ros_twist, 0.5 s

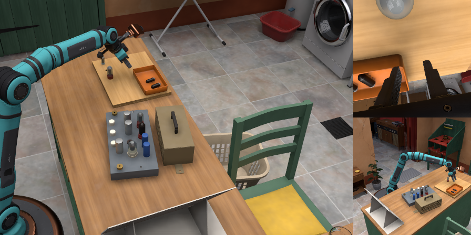R 882 270 86, 47 -1 -88, 11 99 4, 35. Base. Camera -6 -1229 1312, 47 57 -67, 80 -60 5

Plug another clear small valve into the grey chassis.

twist: {linear: {x: -0.090, y: 0.216, z: 0.008}, angular: {x: 0.05, y: 0.74, z: -0.17}}
gripper: {position: 0.035}
cmd_vel: {linear: {x: 0.000, y: 0.000}, angular: {z: 0.000}}
